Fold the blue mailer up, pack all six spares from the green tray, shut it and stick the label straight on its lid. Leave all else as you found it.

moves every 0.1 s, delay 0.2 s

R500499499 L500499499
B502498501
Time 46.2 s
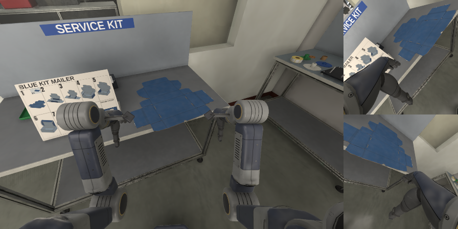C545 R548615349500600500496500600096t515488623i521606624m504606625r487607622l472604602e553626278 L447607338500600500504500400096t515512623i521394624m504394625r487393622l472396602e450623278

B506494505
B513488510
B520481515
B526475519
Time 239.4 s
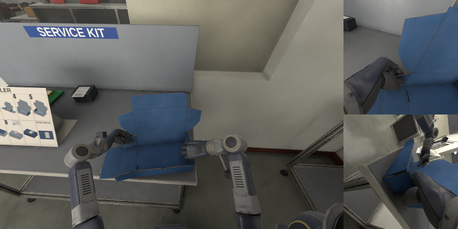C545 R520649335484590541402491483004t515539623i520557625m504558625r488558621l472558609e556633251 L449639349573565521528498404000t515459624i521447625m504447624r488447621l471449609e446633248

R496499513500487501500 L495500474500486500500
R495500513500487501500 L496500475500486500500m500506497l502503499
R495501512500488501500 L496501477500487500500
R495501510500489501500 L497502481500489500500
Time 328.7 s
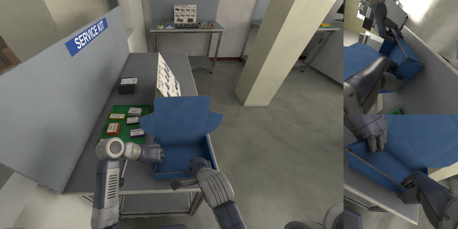C545 R522645309499600501497499600000t515544623i521556625m504557624r488557621l473556609e552628218 L479643326502594534400503498004t515459624i522441625m504441625r488441621l473441609e454633247

R523499501 L524499500
R523499501 L525499499
R519500500 L521500499
R514501500 L515501499
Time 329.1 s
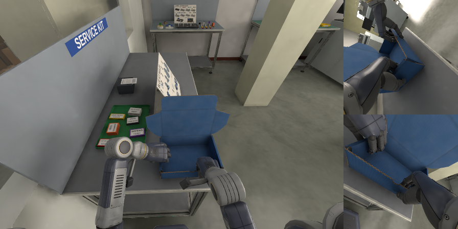C545 R530644309499600501497499600000t515544623i520556625m505557625r487557622l472556609e550627215 L487643326502594534400503498004t515459624i522441625m504441625r488441621l473441609e455633247

R508500500 L508501499
Rr501495498l501497499 L503500499
hold
hold
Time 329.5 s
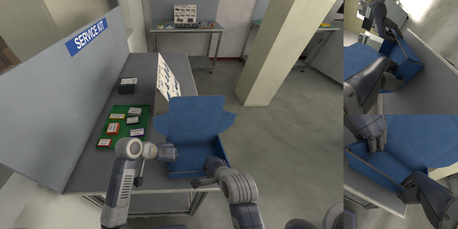C545 R536645310499600501497499600000t515544623i520556625m505557625r487557622l472556609e548626214 L494643326502594534400503498004t515460624i522441625m504441625r488441621l473441609e455632247

R499500499500500500500t502515494i500494498m500497499r500497499l500498500 L500500499500500500500t501486494i499508497m500504498r500502499l500501500
Rt500501500i500500501m500499500r499500500l499500500 Lt500499500i500501500m500501500r500500501l500499500
Rt500499500i500501500m500502500r500502500l500502500 Lt500501500i500498500m500498500r500498500l500498500
Rt500498500i500503500m500503500r500503500 Lt500502500i500497500m500497500r500497500l500497500
Rt500497499i500504499m500504499r500504500l500504500 Lt500503500i500496500m500496500r500496500l500496500
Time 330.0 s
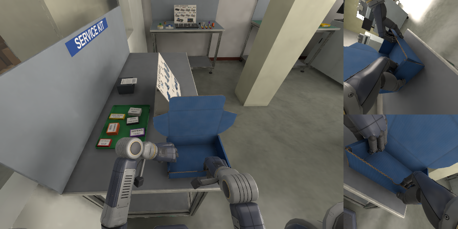C545 R536645310499600501496499600000t515543624i521557625m505557625r487557622l472556609e548626214 L494643326502594534400503498005t515461624i522441625m504441625r488441621l473441609e455632248

Rt500490500i500508500m500507500r500506500l499509500 Lt500507500i500495500m500495500r500496500l500495500
Rt500489500i500505500m500504500l500508500 Lt500508500m500498500r500498500
Rl500506500 Lt500505500i499500500
Lr500500501l500499500
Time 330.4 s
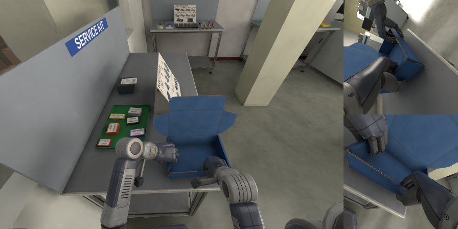C545 R536645310499600501497499600009t515538624i521561625m505562624r487562622l472561609e548626214 L494643326502594534400503498014t515465624i522436625m504436625r488437621l473436609e455632247

Rm499500501l500501500
Rt500494501i500505501m499505501r500505500l500505500 Lt500506500i500495500m500495500r500495500l500494501
R500500500
R500500500500499500500t500497501i500503501m500503500r500503500l500503500 L500499500t500504500i500496500r500496500l500497500
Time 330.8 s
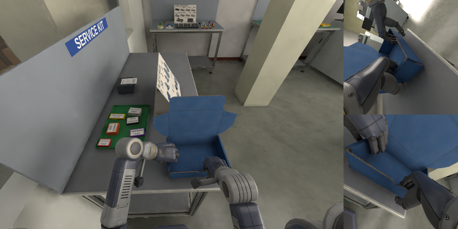C545 R536645310499600501497499600020t515530624i521564625m504564625r487565622l472567609e548626214 L494643326502594534400503498020t515470624i521436625m504436625r488436622l473434609e455632247

R500499499 L500498499
R500493499t500497500i500503500m500503500r500503500l500503500 L500493498t500502500i500498500m500498500r500497500l500497500
R500484499 L500484496
R500477499t500496500i500504500m500503500r500503500l500503500 L499476495t500503500i500497500m500497500r500497500l500496500
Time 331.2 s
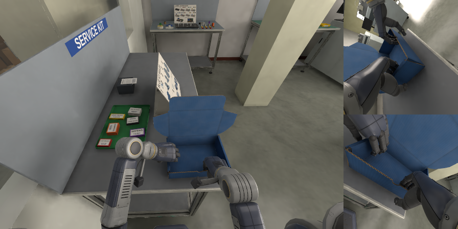C545 R536644310499600501496499600028t515525625i521568626m504569626r487569622l472571609e548626214 L494643326502594534400503498030t515475624i521431625m504431625r488431622l473429609e455632248

R499471499m500502500r500502500 L499471493
R502471499501499500500t501498500m500502500r500502500l500502500 L497472494500499500500t500504500i500497500m500497500r500497500l499497500e515496512
R510475500502498500500 L492476495499496500500
R521481502503496500500i500501500 L484482497498492499500t500505500i500495500m500495500r500495500l500496500
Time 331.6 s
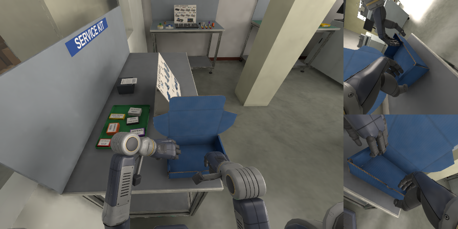C545 R536633310499600502496498600036t514521625i521573626m504572626r487573622l472575609e549629222 L494632324502594534400503498035t515478624i521428625m504428625r488427621l473425609e459632251

R533487505505493501500 L475488500498487498500l500497500
R541492507507491501500t500499500m500501500r500501500l500501500 L471493501497485497500t500505500i500495500m500495500r500495500l500495500
R545495508508490501500 L471495502497484497500
R544497508508490501500 L471495503497484498500t500506500i500495500m500495500r500495500l500495500
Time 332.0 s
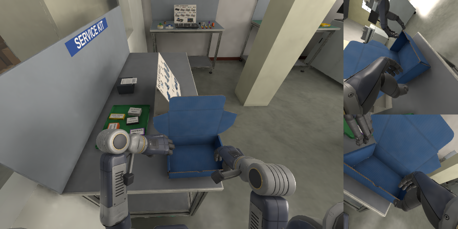C545 R548626312498600508488492599038t515520625i521573626m504573626r487574622l472576609e547631229 L485625324500595532402505483045t515483624i521423625m504423625r487422621l473420609e461631254

R542498507509490501500 L470495503497484498500
R538500507509489502500t500499500i500501500m500501500r500501500l500501500 L470495504497484498500t500505500i500495500m500495500r500495500l500496500
R532502508508487502500 L471496506497484498500r500496500
R528503509508486501500 L472498508497484498500t501505500i500495500m500495500r500495500l500496499
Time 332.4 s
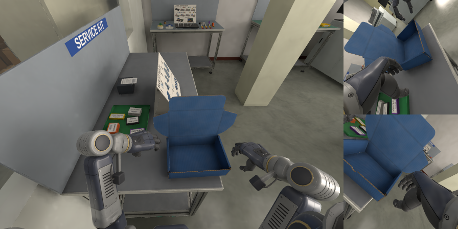C545 R567625316494598520473479594039t515520625i521574626m504574626r487575622l472577609e545633238 L472623325496596527409508459056t514489624i521418625m504418625r487417621l472415609e460631254

R525504509508486501500 L472500510497484497500e505497508
R524505509507487501500t500499500i500501500m500501500r500501500l500501500 L472501511498484497500t500505500i500495500m500495500r500496500l501498500e505496509
R524506509507487501500 L473501511498484498500t500503500r500497500
R525506509508486501500t500499500 L473501511497484498500t500504500i500496500m500496500r500496500l500498499
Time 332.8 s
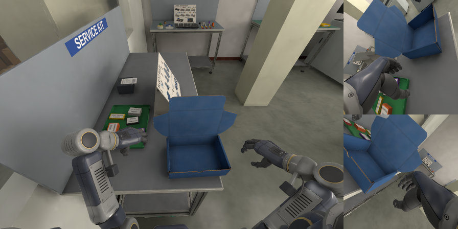C545 R579627320486595530455467583041t515519625i521575626m504575626r487576622l473578609e551633250 L460623329495598521422509438067t515494624i521412625m504412625r487412621l472410609e461630258

R526505508508486501500 L473500511497484498500t500503500r500497500l499496499
R524505508508487501500t500499500i500501500m500501500r500501500l500501500 L473500512498484498500t500505500i500496500m500496500r500496500l499494498
R521505508507488501500e524492514 L473501512498484498500r500497500
R517504506505490500500e522493509 L473501512497484498500t500505500i500496500m500495500r500495500l500496498
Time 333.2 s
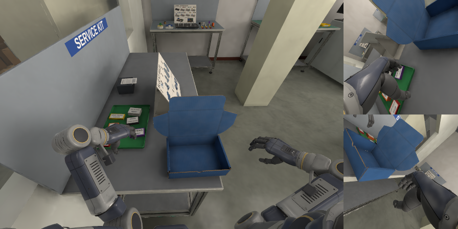C545 R590629325477590537440457567043t515518625i521575626m504576626r487576622l473578609e560631260 L448623335494599515440508420075t515498624i521408625m504408625r487408621l472407608e462628263

R513504504504492500500e518494506 L472501512497484498500t500503500i500497500l500498499
R508503502503495500500 L472502513498484498500t500504500i500496500m500496500r500496500l500497498
R503500500 L473502516498484497500i500497500
L475504522498485497500t500503500i500497500m500497500r500497500l499496498
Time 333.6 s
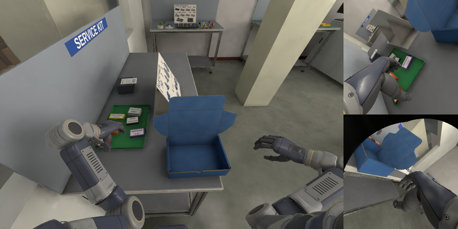C545 R597632328471587540431452554044t515518625i521576626m504577626r487577622l473579609e570628265 L436624340494599509462506408086t515504624i521403625m504403625r487402622l473404606e463625270

L477507531498486498500
L479510538498487499500t500502500i500498500m500497500r500497500l499495498e501485524
L481511542498488499500
L484510540499488499500t500501500i500498500r500498500l500496498
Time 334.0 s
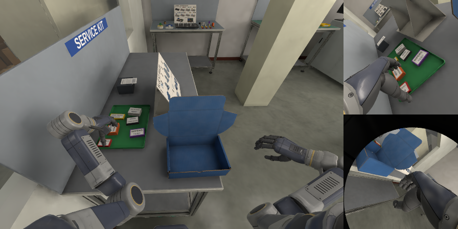C545 R598631328471587540431452554044t515518625i521576626m504577626r487577622l473579609e571628265 L426627352497600504484503401093t515507624i521399625m504400625r487399622l472402606e463621279

L485508536499489499500
L487507530499491499500t500501500m500499500r500499500
L490506524500493499500
L493504515500495500500
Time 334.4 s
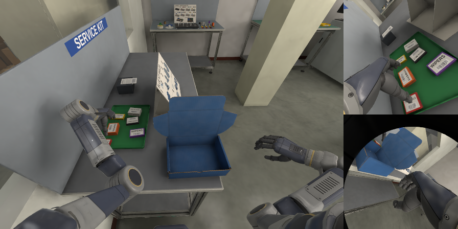C545 R598632328471587540431452554044t515518625i521576626m504577626r487577622l473579609e571628265 L419631369499600500501500400096t515509624i521397625m504398625r487397622l472398603e461614289

hold
L500500500
L501500499501500500500
hold
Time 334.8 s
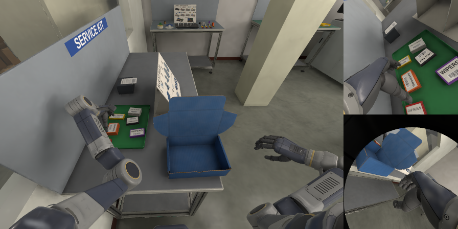C545 R598632328471587540431452554044t515518625i521576626m504577626r487577622l473579609e571628265 L416633375500600499507499400096t515509624i521397625m504397625r487396622l472398603e459610293

L500504500t500496501i500501500m500502500r500502500l500501501
L502512501t500492502i500504501m500503500
L503519501t500497501m500501501r500504500l500503502
L503524501501501500500t501489502i500506502m500504501
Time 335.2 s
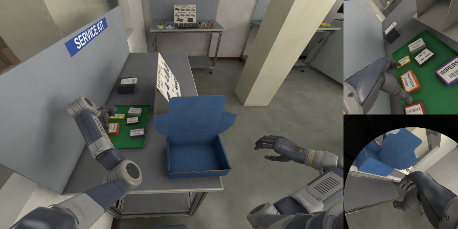C545 R598632328471587540431452554044t515518625i521576626m504577626r487577622l473579609e571628265 L417634375500600500508500400094t515508624i521398625m504398625r487398622l472398604e459611293

L502524500t500502499i500502499m500502500l500501500e502505494
L501520500t500496501i500502501m500502500l499500500
L500514499t500484501i500508501m500505500l499499500
L499510499t500501500i500499500m500501500
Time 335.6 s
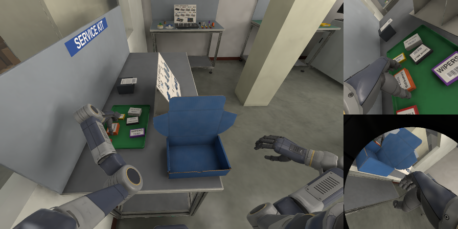C545 R598632328471587540431452554044t515518625i521576626m504577626r487577622l473579609e571628265 L418644376500600500507500400083t515501626i521404626m504402625r487401622l473403606e460614290

L499505499t500494500i500504500m500503500r500505500l500501501
L499504498t501484500i500505500m500504500l500503501
Lt501481500i500507500
Lt501485500i500505500
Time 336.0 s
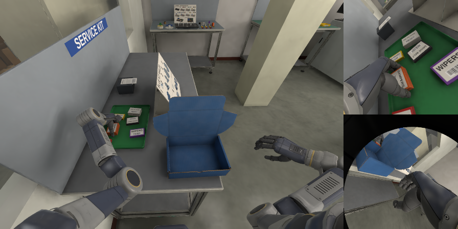C545 R598632328471587540431452554044t515518625i521576626m504577626r487577622l473579609e571628265 L418648376500600500507500400075t515496627i521408628m504405626r487404622l472403606e460615288

Lt500490500i500503499r500502500l500499500
Lt500493500
L499501499499500499500i499504499
L499500498t501494499i499505499m500502499r500502500l500501500
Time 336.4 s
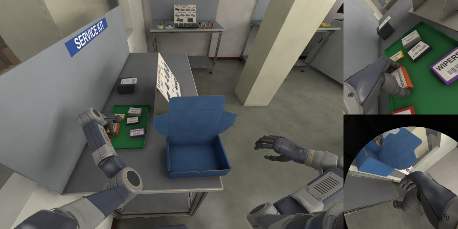C545 R597632328471587540431452554044t515518625i521576626m504577626r487577622l473579609e571628265 L418648376500600500507500400068t515492627i521409628m504408626r487406622l473407608e460615288

Lt501494499m500502500r500503500
Lt501493499i500507500m500503500l500502501
Lt500490499i500508500m500505500r500504500l499503501
Lt500489499i500509500r500505500l500504501
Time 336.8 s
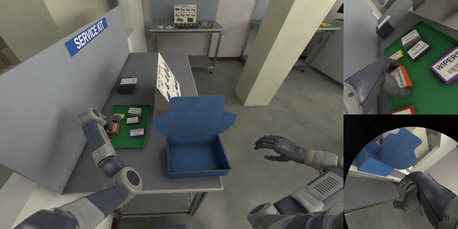C545 R598632328471587540431452554044t515518625i521576626m504577626r487577622l473579609e571628265 L418649375501600499507499400066t515491626i520410626m504409625r487409622l473408608e460615288

Lt500488499i500509500m500505500r500502500l500504501
Lt500486499i500509500m500505500r500502500
L499497499l500502500
L499493499t500485499i500509500
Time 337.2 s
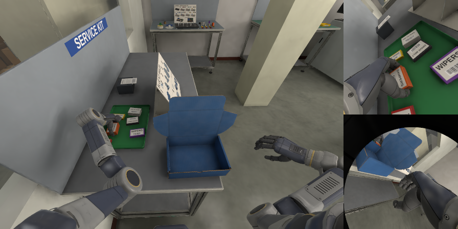C545 R598632328471587540431452554044t515518625i521576626m504577626r487577622l473579609e571628265 L418649375501600499507499400065t515492625i521412626m504411625r487411622l473412609e460615288

L500488499
L500484498500500501500
L503480495
L507477490
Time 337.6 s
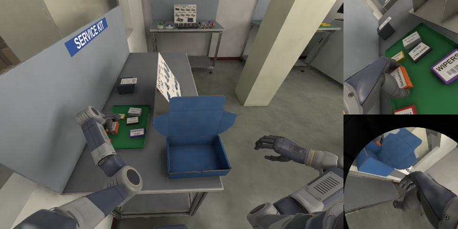C545 R598632328471587540431452554044t515518625i521576626m504577626r487577622l473579609e571628265 L418645375500600499507499400065t515492625i521412626m504411625r487411622l473414609e460614289

L514475482
L520476473
L526479467
L531485464e516512476
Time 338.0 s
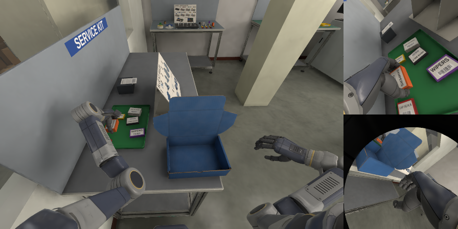C545 R598632328471587540431452554044t515518625i521576626m504577626r487577622l473579609e571628265 L423635370500600500507500400065t515492625i521412626m504411625r487411622l473414609e462614288

L534488462e516513472
L535488460e512513469
L538489461
L542491463
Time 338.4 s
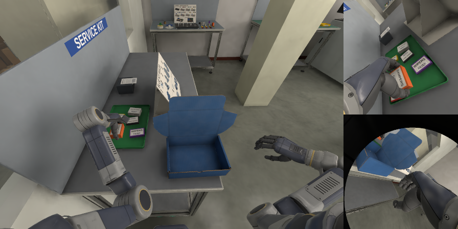C545 R597631328471587540431452554044t515518625i521576626m504577626r487577622l473579609e571628265 L436628354499600500507500400065t515492625i521412626m504411625r487411622l473414609e469620277

L545493467
L548495470
L549497473
L550498476
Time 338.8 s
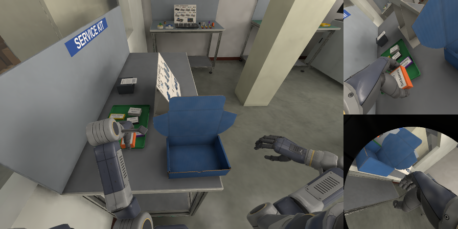C545 R597632328471587540431452554044t515518625i521576626m504577626r487577622l473579609e571628265 L455624339499600500507500400065t515492625i521412626m504411625r487411622l473414609e471626262

L551499481e506500484
L552499489e513496491
L553500496e517494497
L554501501500501499500t499485499m501505499e519492500
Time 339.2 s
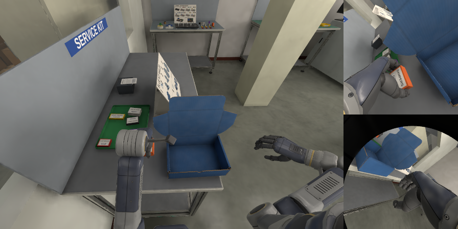C545 R597632328471587540431452554044t515518625i521576626m504577626r487577622l473579609e571628266 L478624330499600500507500400065t515491625i521412626m504411625r487411622l473414609e471628251

L554501503e521490502
L554500503e523487503
R499499499 L554499502500501500500
L554499501
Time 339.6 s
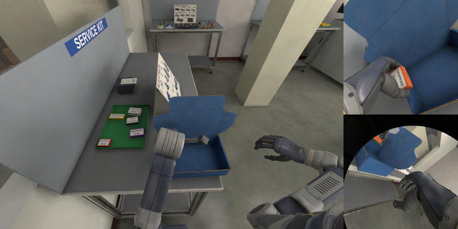C545 R597632328471587540431452554044t515518625i521576626m504577626r487577622l473579609e571628265 L502624330500600499506499400065t514492625i521412626m504411625r487411622l473414609e478625250

L551502501
L545506502
L535513503
L524520501
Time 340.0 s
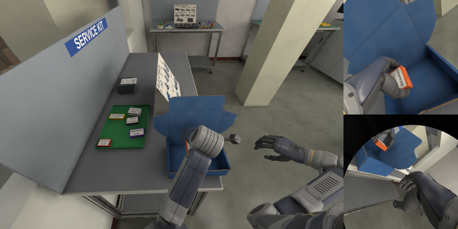C545 R597632328471587540431452554044t515518625i521576626m504577626r487577622l473579609e570628265 L526625331499600499505499400065t514492625i521412626m504411625r487411622l473414609e488618252

L514525500
L508528499
L505528500
L503524500e497503496
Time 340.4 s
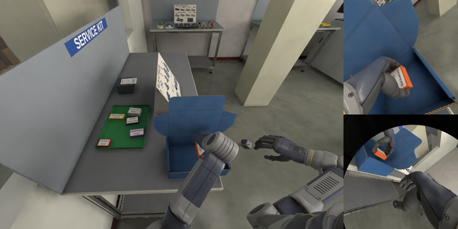C545 R597632328471587540431452554044t515518625i521576626m504577626r487577622l473579609e570628265 L536635332499600499505499400065t514492625i521412626m504411625r487411622l473414609e490617253

L502518500
L501513499
L499510499
L499507499
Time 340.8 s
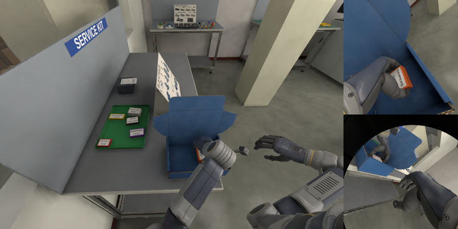C545 R597632328471587540431452554044t515518625i521576626m504577626r487577622l473579609e570628265 L538645332500600499505499400065t514492625i521412626m504411625r487411622l473414609e488619251

L499504500t501485499i500509500m499505500
hold
hold
hold
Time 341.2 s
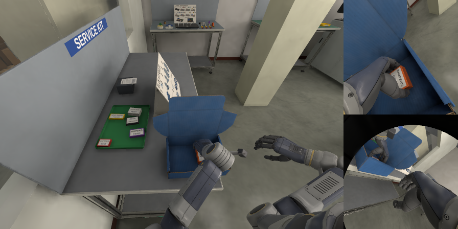C545 R597632328471587540431452554044t515518625i521576626m504577626r487577622l473579609e570628265 L538648333500600499505499400065t515492625i521412626m504411625r487411622l473414609e487619251

hold
hold
hold
L498499499
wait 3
L501501498
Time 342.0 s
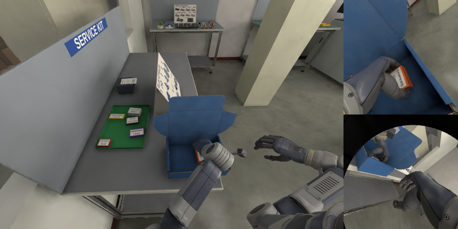C545 R597632328471587540431452554044t515518625i521576626m504577626r487577622l473579609e570628265 L537648333500600499505499400065t515492625i521412626m503412625r487411622l473414609e487620251

L502502498500499500500t500489499i500507500m500503499
L501501499t500496500i500502500m500501500r500501500
Lt500501500i500499500m500499500r500499500l500499500
L499499499t500502500i500498500m500498500r500497500l500498500
Lt500503500i500497500m500496500r500496500
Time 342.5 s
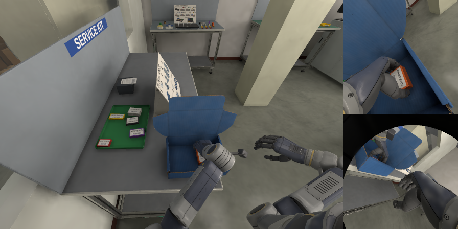C545 R597632328471587540431452554044t515518625i521576626m504577626r487577622l473579609e570628265 L538649332500600499506499400066t515492625i521412626m503411625r487411622l473414609e487619251

Lt500504500i500496500m500495500r500495500l501498500
Lt500508500i500493500m500493500r500494500l500492497
Lt500507500i500495500l500492497
Lm501497500l499493497
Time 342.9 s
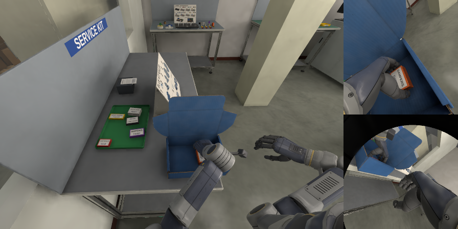C545 R597632328471587540431452554044t515518625i521576626m504577626r487577622l473579609e570628265 L538649332500600499506499400073t515496625i521408626m503407625r487407622l473411609e487619251

Lt500502499l499497499
Li500500499
Lt500501500
hold
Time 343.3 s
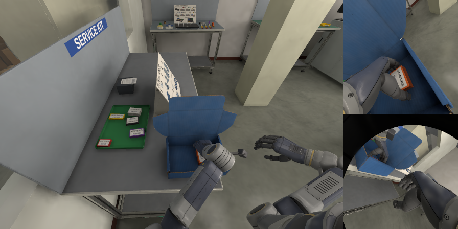C545 R597632328471587540431452554044t515518625i521576626m504577626r487577622l473579609e570628265 L538649332500600499506499400085t515503625i521403626m504402625r487403622l473402606e487619251

Li500499500
hold
L499498499
L499492499
L499484499
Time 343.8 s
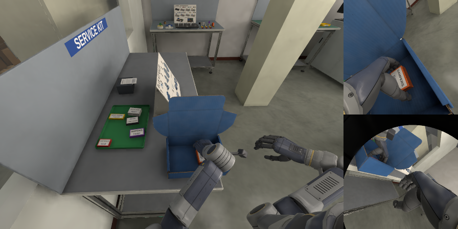C545 R597632328471587540431452554044t515518625i521576626m504577626r487577622l473579609e570628265 L538649332500600499506499400086t515504625i521403625m504402625r487403622l472402606e487619251

L498475499501501500500
L495467499
L489461498
L481460498
